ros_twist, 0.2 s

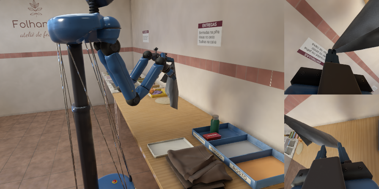R 576 -3 411, 63 48 -60, 30 -87 -38, 40. L 629 109 525, 97 8 -24, -20 83 -52, 2. Base. Camera -116 -1397 720, 29 92 -28, 95 -31 -4

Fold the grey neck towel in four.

right_twist: {linear: {x: -0.004, y: 0.000, z: 0.004}, angular: {x: -0.02, y: -0.05, z: 0.00}}
right_gripper: {position: 0.040}
left_twist: {linear: {x: 0.000, y: 0.000, z: 0.000}, angular: {x: 0.02, y: 0.01, z: 0.01}}
left_gripper: {position: 0.000}
cmd_vel: {linear: {x: 0.000, y: 0.000}, angular: {z: 0.00}}
